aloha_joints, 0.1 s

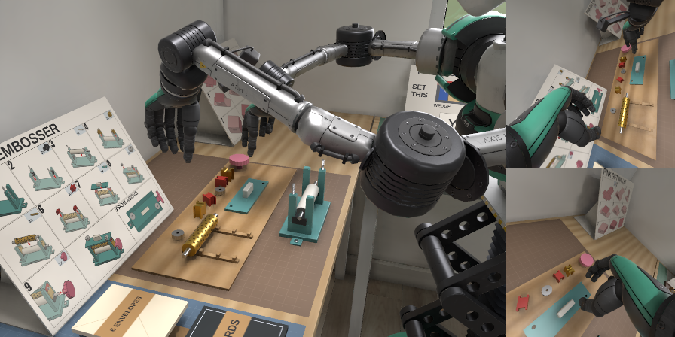R joints 100 36 -94 97 58 -108 137, 570 -191 865, 13 4 -99, 22 -98 -1, 40, tips 15 19 124, 24 75 126, 7 74 125, -10 41 66, -22 39 59. L joints 96 33 -63 67 93 -77 -28, 651 128 984, 0 0 -100, -50 86 0, 30, tips 15 -24 124, 21 -69 125, 4 -69 125, -13 -70 121, -28 -72 110. Torso joints 181. Base. Camera 459 859 1295, 9 -90 -42, -99 -10 1
[1.669, 0.578, -1.101, 1.174, 1.623, -1.339, -0.495, 0.31, 0.015, -0.024, 0.124, 0.021, -0.069, 0.125, 0.004, -0.069, 0.125, -0.013, -0.070, 0.121, -0.028, -0.072, 0.110, 1.749, 0.631, -1.632, 1.688, 1.013, -1.887, 2.389, 0.41, 0.015, 0.019, 0.124, 0.024, 0.075, 0.126, 0.007, 0.074, 0.125, -0.010, 0.041, 0.066, -0.022, 0.039, 0.059, 0.181, 0.000, 0.000, 0.000]

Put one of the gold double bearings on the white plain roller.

[1.671, 0.578, -1.100, 1.173, 1.624, -1.340, -0.496, 0.31, 0.015, -0.023, 0.124, 0.021, -0.069, 0.125, 0.004, -0.069, 0.125, -0.013, -0.071, 0.121, -0.028, -0.072, 0.110, 1.699, 0.516, -1.629, 1.360, 1.011, -1.895, 2.536, 0.42, 0.015, 0.020, 0.124, 0.024, 0.075, 0.126, 0.007, 0.074, 0.125, -0.010, 0.040, 0.065, -0.022, 0.040, 0.059, 0.180, 0.000, 0.000, 0.000]
